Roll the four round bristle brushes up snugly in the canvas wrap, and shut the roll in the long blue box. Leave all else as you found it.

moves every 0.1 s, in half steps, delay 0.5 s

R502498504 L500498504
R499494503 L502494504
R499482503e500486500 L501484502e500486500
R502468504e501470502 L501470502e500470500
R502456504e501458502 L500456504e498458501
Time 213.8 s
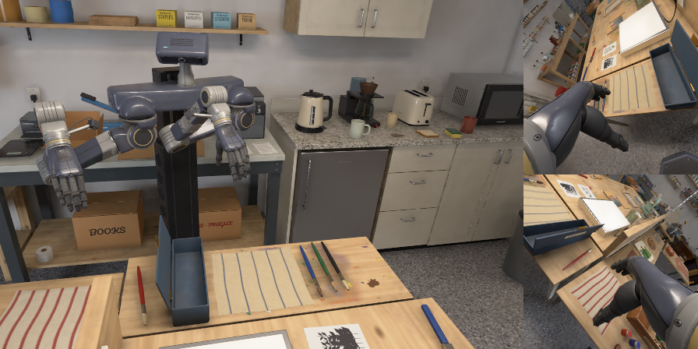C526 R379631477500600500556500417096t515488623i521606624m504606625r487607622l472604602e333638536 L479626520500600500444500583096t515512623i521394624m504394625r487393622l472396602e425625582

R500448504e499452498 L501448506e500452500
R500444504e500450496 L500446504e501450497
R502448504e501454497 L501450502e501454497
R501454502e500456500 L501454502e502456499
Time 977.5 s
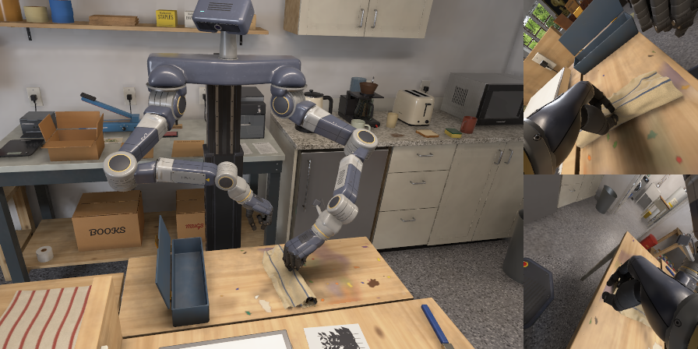C526 R506675513500600500597500526005t515532624i515561626m506544574r490540566l479539560e404619495 L533685474494600499595506530000t515462623i516443624m507456563r490458556l478459552e590611546

Lr500500499
L499498503
Li502511496
hold
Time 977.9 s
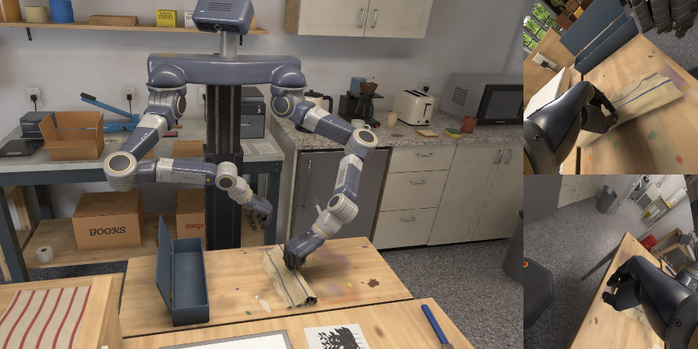C526 R506675513500600500597500526005t515532624i515561626m506544574r490540566l479539560e404619495 L533684474494600499595506530000t516460623i517444624m507455563r490457556l478459551e590611546

hold
L498492501t501488496
L498486501
L498484501i501512496
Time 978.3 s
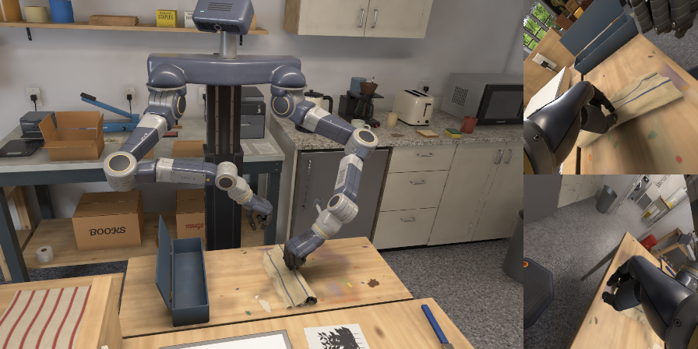C526 R506675513500600500597500526005t515532624i515561626m506544574r490540566l479539560e404619495 L533684474494600499595506530000t515460623i517444624m507455563r490457556l478459551e590611546

L499484503
L499488503t502488495i502513495
Lt502487495
Lt502486495
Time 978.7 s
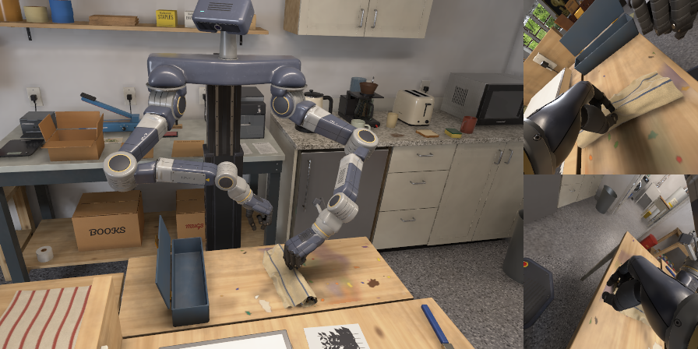C526 R506675513500600500597500526005t515532624i515561626m506544574r490540566l479539560e404619495 L533683474494600499595506530000t515459623i517444624m507455563r490457556l478459551e591610547

hold
hold
L496494502e501494497
L498490501e502490495
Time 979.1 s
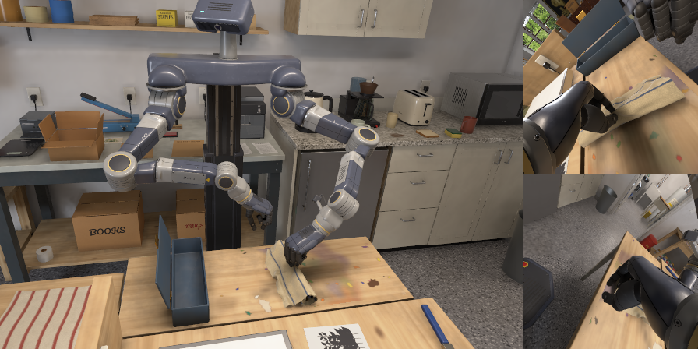C526 R506675513500600500597500526005t515532624i515561626m506544574r490540566l479539560e404619495 L533681474494600499595506530000t515460623i517445624m507455563r490457556l478459551e591609547

L499486503e503490496
L499486503
hold
L498496501
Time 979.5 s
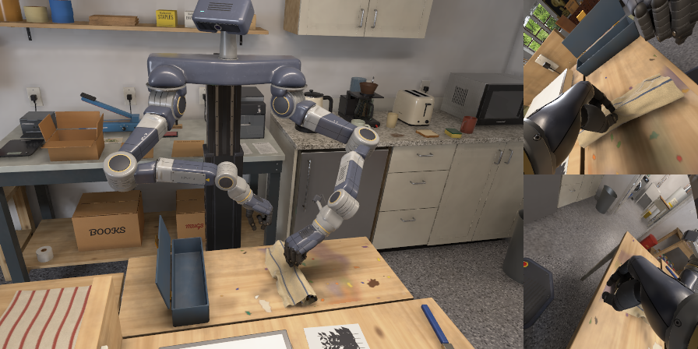C526 R506675513500600500597500526005t515532624i515561626m506544574r490540566l479539560e404619495 L533681474494600499595506530000t516459623i517444624m507455563r490457556l478459551e591609547

hold
hold
hold
hold
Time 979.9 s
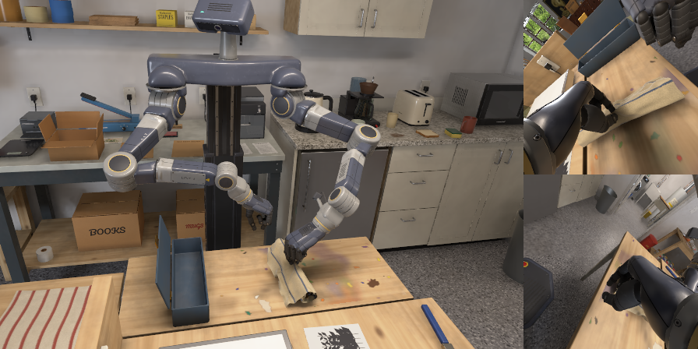C526 R506675513500600500597500526005t515532624i515561626m506544574r490540566l479539560e404619495 L533679474494600499595506530000t516459623i517444624m507455563r490457556l478459551e592607547

R492458515
R482418525 L499496503
R456414512 L497478504
R432430486501498502500e434456508 L494460501
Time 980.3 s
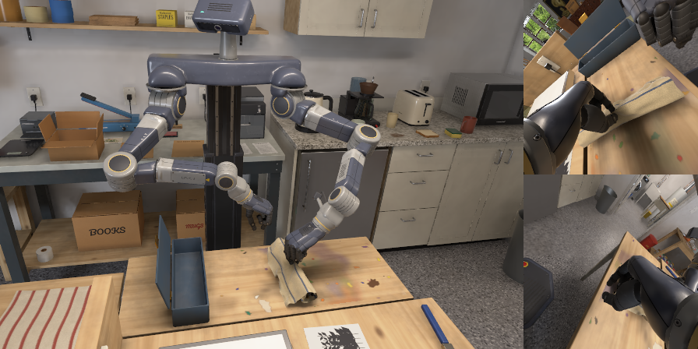C526 R506675513500600500597500526005t515532624i515561626m506544574r490540566l479539560e404619495 L533678474494600499595506530000t516459623i517444624m507455563r490457556l478459551e592607546

R416442470e418456521 L477458499500502500500
R411448463 L458464497
R410452462 L444474496500504500500
R411452461 L437480492499504498500e482484462
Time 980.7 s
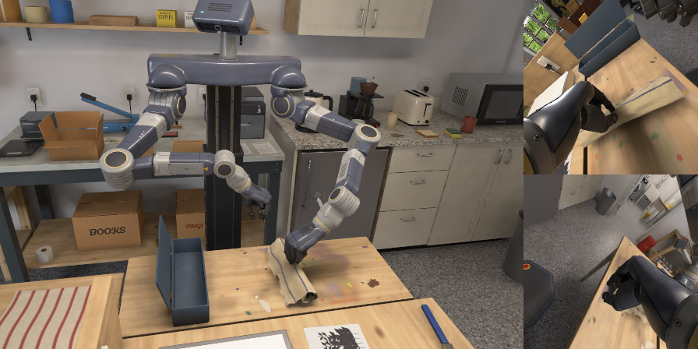C526 R504664516501600500597499526005t515532624i515561626m506544574r490540566l479539560e403616494 L533678474494600499595506530000t516459623i517444624m507455563r490457556l478459551e592607547

R412452462 L434484494500504500500e478484458
R412450462 L434484494500504500500e477486460
R414454457500500500500 L434484494500504500500e471492459
R415460450 L434484494498504501500e470492459
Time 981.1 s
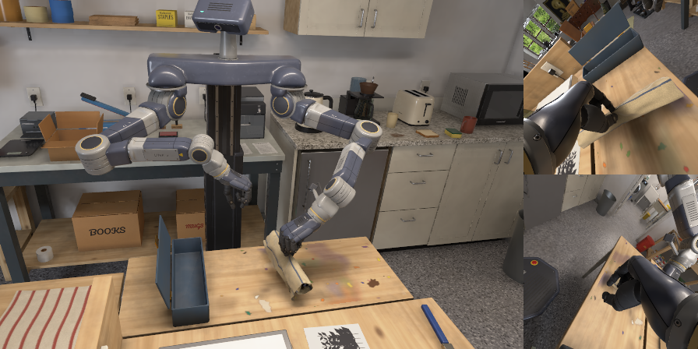C526 R483650508500600500596500526005t515532624i515561626m506544574r490540566l479539560e382607501 L526669473494600499596506528000t516459623i517444624m507455563r490457556l478459551e592603543

R419472436502502499500 L434484494498504501500e467492459
R427484426503504496500 L434486494500504500500e464490458
R435496419503504496500 L435486493500504500500
R439504415501504497500 L435486493
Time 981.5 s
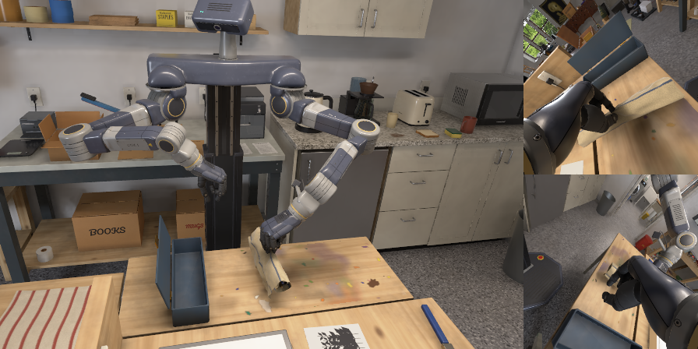C526 R465640499501600500596499526005t515532624i515561626m506544574r490540566l479539560e368603513 L511666471495600499597505525000t516459623i517444624m507455563r490457556l478459551e586599534

R443508413500504496500e510500485 L435490492498502501500
R444508412500504496500e512496480 L435492492498502501500
R444508412500504496500e517494473 L435496492
R448506419500504496500e522494468 L436498491
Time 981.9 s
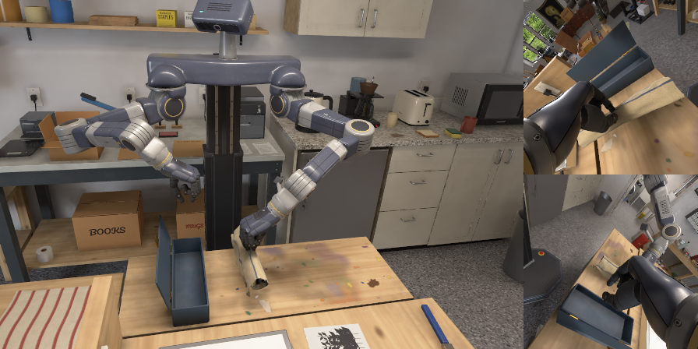C526 R450636486503600501597497524005t515532624i515561626m506544574r490540566l479539560e364602519 L498664470495600499597505522000t516459623i517444624m507455563r490457556l478459551e581597528

R468504451e514494479 L440500489
L445500490
L452498494e453496475
R503496505 L457498496e458496479
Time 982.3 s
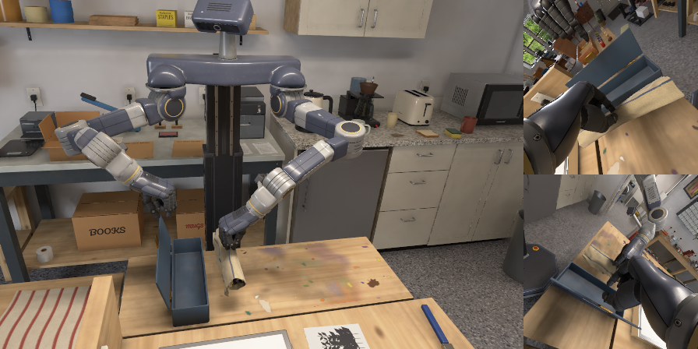C526 R437638466507600502597493521005t515532624i515561626m506544574r490540566l479539560e365603518 L484662467495600499598506521000t516459623i517444624m507455563r490457556l478459551e572596520

R502498504500500500500 L459498495
L461500494
L476498497
L494498501
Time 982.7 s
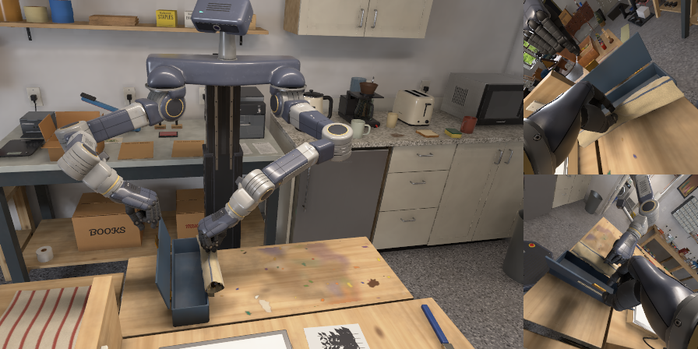C526 R431639457509600502598491520005t515532624i515561626m506544574r490540566l479539560e367602514 L470663464495600499598505521000t516459623i517444624m507455563r490457556l478459551e561596513

hold
hold
hold
hold
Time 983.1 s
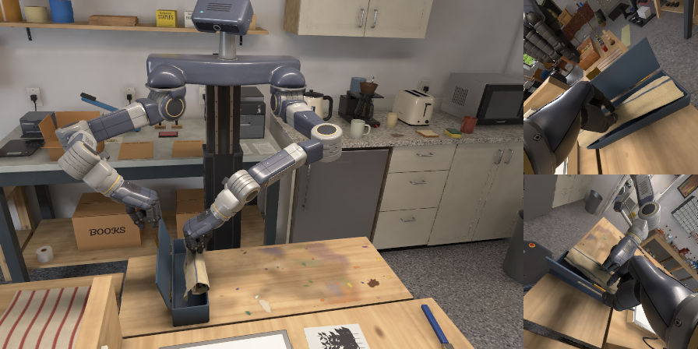C526 R431639457509600502598491520005t515532624i515561626m506544574r490540566l479539560e367602514 L461663463495600499598505521000t516459623i517444624m507455563r490457556l478459551e552596509

R501498502
R503498501 L504498503
hold
hold
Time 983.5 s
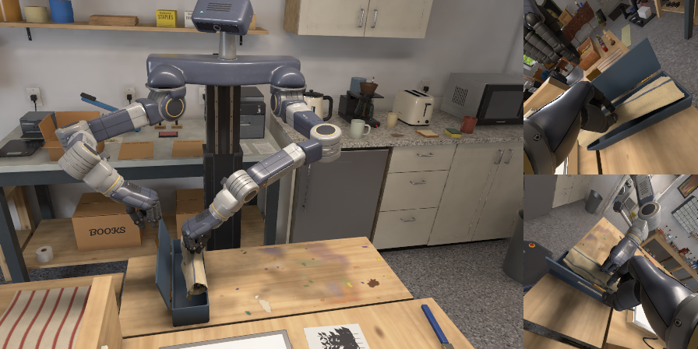C526 R432638457509600502598491520005t515532624i515561626m506544574r490540566l479539560e367602514 L461663463494600499598506521000t516459623i517444624m507455563r490457556l478459551e552596509

hold
hold
hold
hold
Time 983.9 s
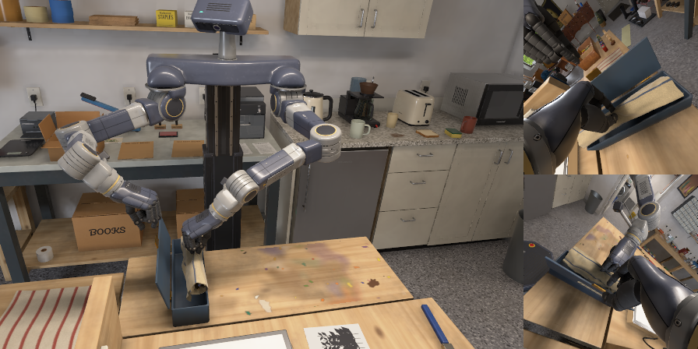C526 R432638457509600502598491520005t515532624i515561626m506544574r490540566l479539560e368602514 L461663462494600499598506521000t516459623i517444624m507455563r490457556l478459551e553596509

hold
L494506501500498500500
L488514499502496499500
L491522500501496497500
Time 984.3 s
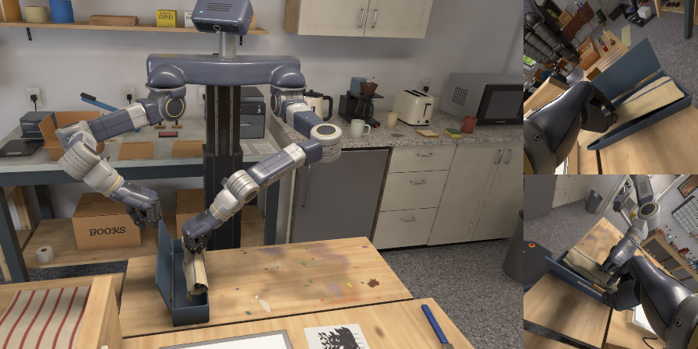C526 R432638457509600502598491520005t515532624i515561626m506544574r490540566l479539560e368602514 L461663463494600499598506521000t516459623i517444624m507455563r490457556l478459551e553596509

L498524501500496496500
L504526503500498496500
L505524504500500496500
L505520504e490506498
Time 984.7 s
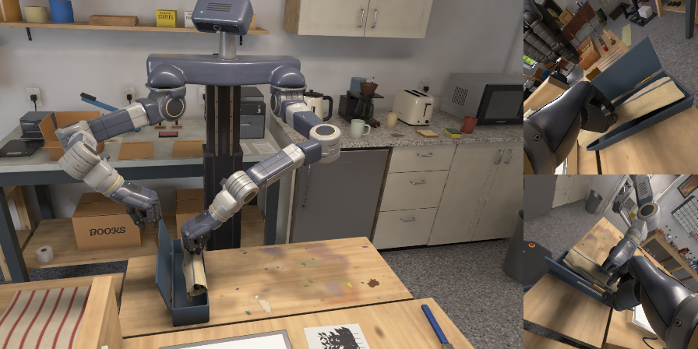C526 R432638457509600502598491520005t515532624i515561626m506544574r490540566l479539560e368602514 L460664462495600499597505522000t516459623i517444624m507455563r490457556l478459551e551597509

L506514503501500497500
L506508503
hold
hold
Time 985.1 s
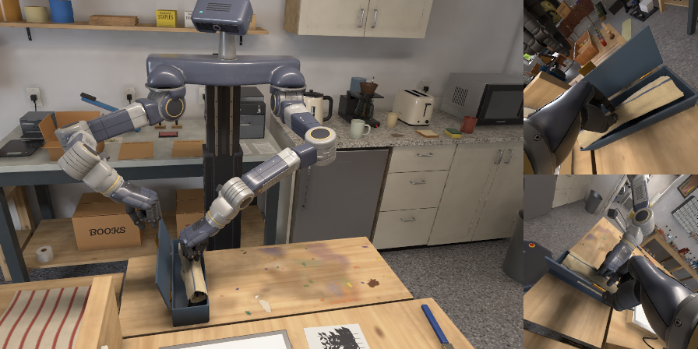C526 R432638457509600502598491520005t515532624i515561626m506544574r490540566l479539560e368602514 L460670462498600500597502524000t516459623i517444624m507455563r490457556l478459551e549598509

hold
hold
hold
hold
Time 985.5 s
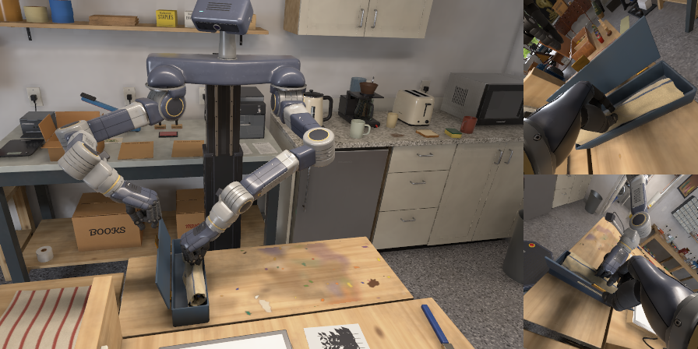C526 R432638457509600502598491520005t515532624i515561626m506544574r490540566l479539560e368602514 L461673462500600500597500524000t516459623i517444624m507455563r490457556l478459551e548599508

hold
hold
hold
hold
